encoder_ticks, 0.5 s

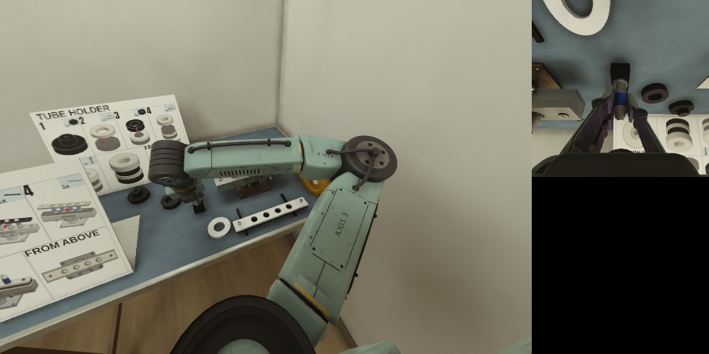R joints 57 104 -75 136 82 -82 -105, 656 92 73, 49 7 -87, -13 99 0, 18. Torso joints 618. Base. Head -16 43. Camera 236 -23 493, 70 -20 -68, -28 -96 0
2699,3226,1198,3594,2976,1114,852,18,618,0,0,2048,1865,2536

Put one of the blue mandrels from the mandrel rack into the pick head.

2747,3265,1351,3574,3117,1054,801,0,618,0,0,2048,1865,2536
